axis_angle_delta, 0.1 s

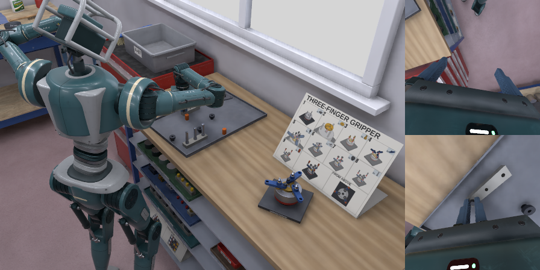R 502 -168 40, 0 0 -100, 48 -88 0, 11. L 331 248 287, 0 0 -100, -42 91 0, 110. Base. Camera -896 -809 1023, 75 29 -60, 36 -93 -1

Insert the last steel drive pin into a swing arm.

right position: 0.0 0.0 0.3; gripper: 0.0
base: 0.0 0.0 0.0
